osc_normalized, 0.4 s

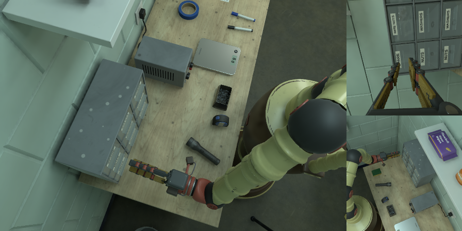R 585 391 254, 100 -6 -6, -5 6 -100, 26. Camera 444 487 1114, 8 -33 -94, -95 -30 2

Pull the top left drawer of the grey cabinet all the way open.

[0.071, -0.004, -0.017, -0.068, -0.058, 0.057, 0.61]
